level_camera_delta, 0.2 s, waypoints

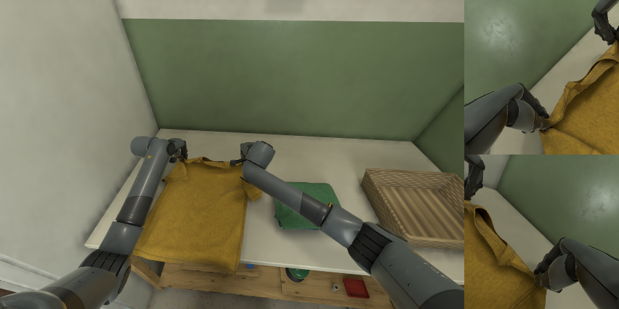R 56 552 548, -3 98 19, -13 -20 97, 0, tips 15 39 124, 24 50 125, 6 51 125, -13 48 121. L -218 554 573, 7 98 19, -35 20 -91, 0, tips 15 -40 125, 24 -54 126, 6 -52 126, -13 -47 121. Base. Head 6 43. Camera 1391, 0 68 73, 100 0 0

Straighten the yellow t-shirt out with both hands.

R502504525501501500501t506531486i498481491m500491495r500501500 L502502526501499500500t506465484i498521491m500512494r499499500 B500500500 E500501
